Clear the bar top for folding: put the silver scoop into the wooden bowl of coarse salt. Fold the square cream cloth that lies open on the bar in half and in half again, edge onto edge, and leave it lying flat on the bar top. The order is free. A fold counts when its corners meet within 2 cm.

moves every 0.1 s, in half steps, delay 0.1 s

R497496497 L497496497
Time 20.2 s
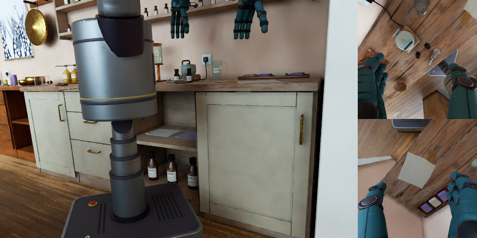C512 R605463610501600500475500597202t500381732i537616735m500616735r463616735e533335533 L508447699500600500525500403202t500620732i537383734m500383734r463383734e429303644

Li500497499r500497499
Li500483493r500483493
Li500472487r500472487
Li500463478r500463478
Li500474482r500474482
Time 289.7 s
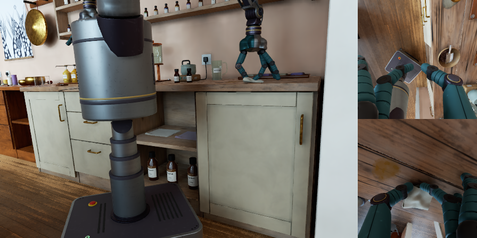C512 R605525614498600503599502488021t500472731i537642723m500521732r463639724e540365559 L361463681500600500561500579022t500527732i537340710m500476734r463336707e436303643

Rt500483501i500516487m500522502r500520485
Ri500507494m500520502
Ri500506494m500517502
Ri500506494m500514502
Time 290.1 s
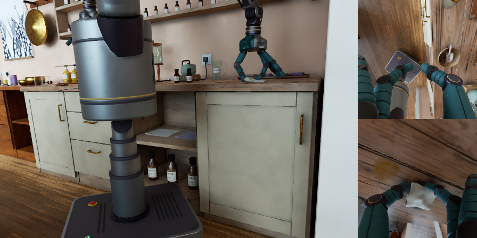C512 R605524614498600503599502488058t500454732i537658713m500540733r463663708e539365560 L361463681500600500561500579022t500527732i537340710m500476734r463336707e436303643

Ri500506494m500511502
Ri500504497m500509503
R501502496
Ri500506494
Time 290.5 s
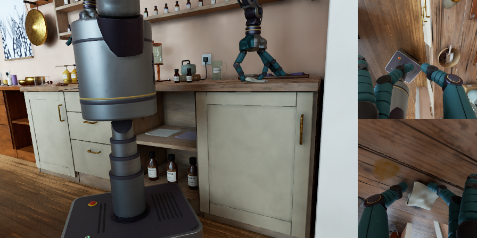C512 R605524614499600503599502488065t500453732i537657713m500546733r463664707e539365560 L361463681500600500561500579022t500527732i537340710m500476734r463336707e436303643

R499502496i500505495m500506502
R499502496m500505502
Ri500502498m500504502
Rm500503502
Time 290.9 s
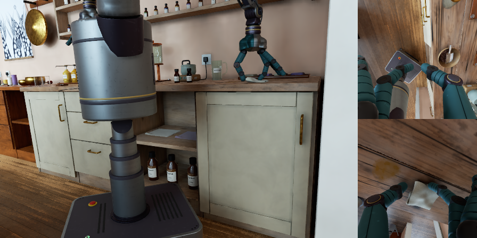C512 R606524614499600503599501488067t500453732i537664707m500548735r463664707e539365560 L361463681500600500561500579022t500527732i537340710m500476734r463336707e437303643

R499502496m500503502
Rm500502502
R499502496m500502501
hold
Rm500502501
R499502496
Rm500501501
Rm500501500
hold
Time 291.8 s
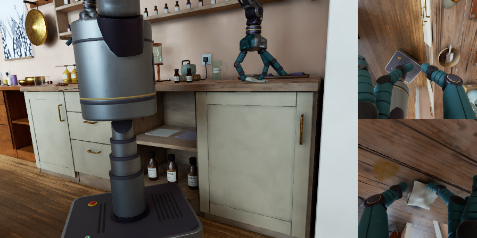C512 R606524614499600503599502488065t500453732i537664706m500546735r463664707e539365560 L361463681500600500561500579022t500527732i537340710m500476734r463336707e436303643

R499502496
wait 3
R497498497m500501500
R497496497
R499490496
R500486498
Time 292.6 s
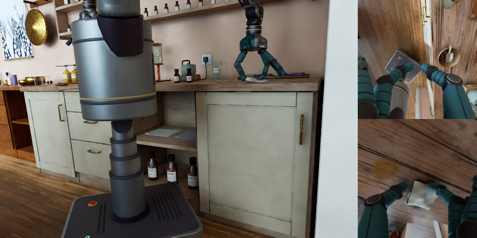C512 R606524614498600503599502488065t500453732i537664706m500546735r463664707e539365559 L361463681500600500561500579022t500527732i537340710m500476734r463336707e436303643

R500482500m500499500
R498478500
R498474498
R497470497t500497500m500502500
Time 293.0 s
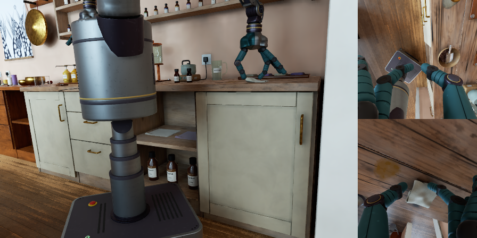C512 R606521614498600503599502488064t500453732i537664706m500546735r463664707e539363559 L361463681500600500561500579022t500527732i537340710m500476734r463336707e436303643

R501468494498502500500t500491500m500508500
R504468491498506500500t500486500m500513500
R507476484498512500500t500483500m500517500
R509488477498518500500t500487500
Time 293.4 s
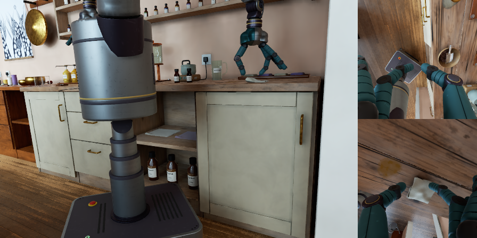C512 R607515613498600502599502486078t500445732i537664706m500552735r463664707e537359558 L361463681500600500561500579022t500527732i537340710m500476734r463336707e436303643

R513496475498524500500
R513498477498526498500
R513496477498524498500
R512496479498520498500
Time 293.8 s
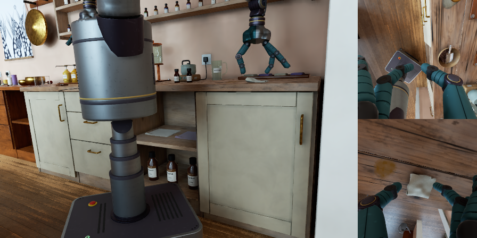C512 R610514608499600501594502467103t500433732i537664706m500564735r463664707e537359558 L362463681500600501561500579022t500527732i537340710m500476734r463336707e436303643

R510496481498514498500
R505498487500510498500
hold
R499496496
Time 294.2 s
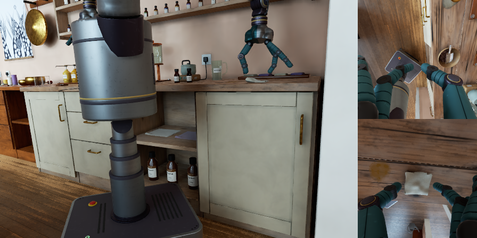C512 R612514605499600500590501457103t500433732i537664706m500564735r463664707e537359558 L361463681500600500561500579022t500527732i537340710m500476734r463336707e436303643

hold
hold
hold
R500498498500500502500t500506500m500494500
R502498500500498502500t500511500m500489500
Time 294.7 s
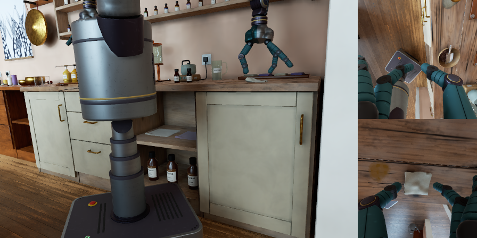C512 R612514605499600500590501457103t500433732i537664706m500564735r463664707e537359558 L361463681500600500561500579022t500527732i537340710m500476734r463336707e436303643

R504498501500496502500t500512500m500488500
R502496502501496504500t500512500m500488500
R504496501503496503500t500512500m500488500
R506496501503496503500t500512500m500488500
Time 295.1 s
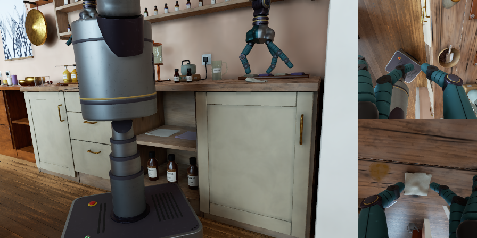C512 R613514606497600500591503459079t500445732i537664706m500552735r463664707e538361558 L361463681500600500561500579022t500527732i537340710m500476734r463336707e436303643

R507496503503496503500t500512500m500488500
R507498505503496503500t500512500m500488500
R505498505503494503500t500513500m500488500
R505498503503494503500t500513500m500487500
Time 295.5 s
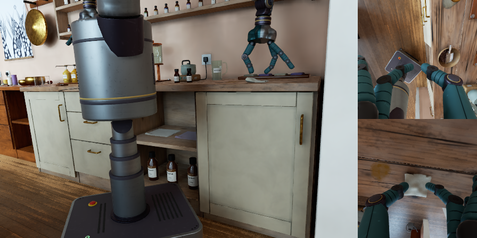C512 R615514607494600502593506463046t500461732i537664706m500535735r463664707e542365556 L361463681500600500561500579022t500527732i537340710m500476734r463336707e436303643

R507498503503496503500t500513500m500487500
R506498501503496503500t500502499m500498499
R507496503505494503500t500508498i500496504m500488496r500496503
R505496503503494503500t500503500i500501500m500497500r500501500
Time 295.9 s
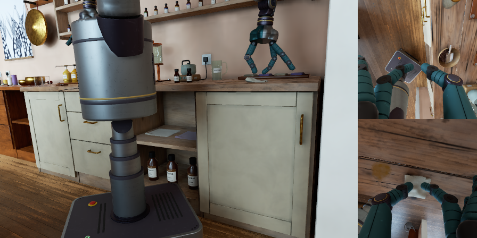C512 R616514608491600503594509467024t500472732i537664706m500524734r463664707e544368555 L361463681500600500561500579022t500527732i537340710m500476734r463336707e436303643

R507498503503496503500t500504500
R505498505503496503500t500503501m500501502
R507498503503496503500t500509497i500496503m500486495r500496504
R505496503503496503500t500501500i500499500m500499500r500499500
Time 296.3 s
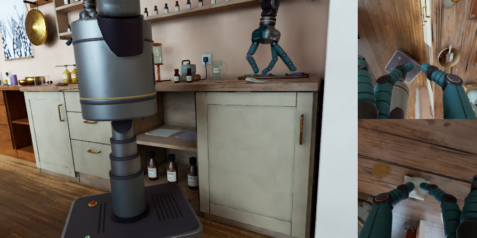C512 R617514609488599504595512470016t500476732i537665706m500520735r463664706e546372554 L361463681500600500561500579022t500527732i537340710m500476734r463336707e436303643

R504498501502496502500t500500501i500501499m500503501
R502498502502496502500r500502498
R502498500502498502500t500499501r500506494
R502496500502498502500r500506494
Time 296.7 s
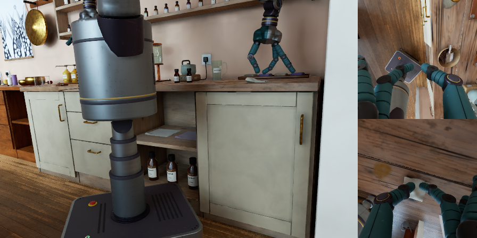C512 R619514610486599505595515473012t500478732i537664706m500519734r463658712e547375554 L361463681500600500561500579022t500527732i537340710m500476734r463336707e436303643

R502496500r500506494
hold
R500506498r500506494
R500514498r500506494
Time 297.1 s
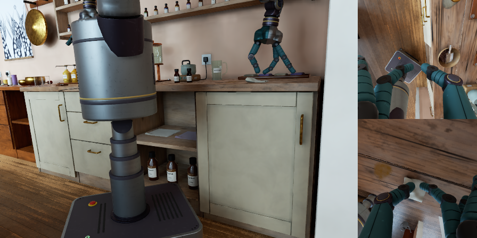C512 R619515611485599505595516474013t500478732i537664706m500519734r463659711e548377553 L361463681500600500561500579022t500527732i537340710m500476734r463336707e436303643

R497518497
R497518497r500506494
R497516497
R500514498
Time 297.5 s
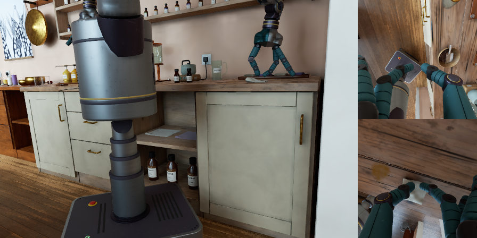C512 R619519611485599505595516474013t500478732i537664706m500519734r463658712e549380554 L362463681500600500561500579022t500527732i537340710m500476734r463336707e436303643

R500506498r500507494
Rr500507494
hold
hold
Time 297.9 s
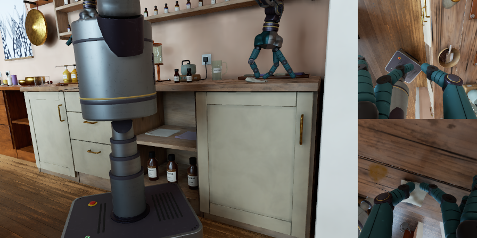C512 R619521611485599505595516474013t500478732i537664706m500519734r463663708e549381554 L361463681500600500561500579022t500527732i537340710m500476734r463336707e436303643

hold
R498500498
R498506498
R495512497
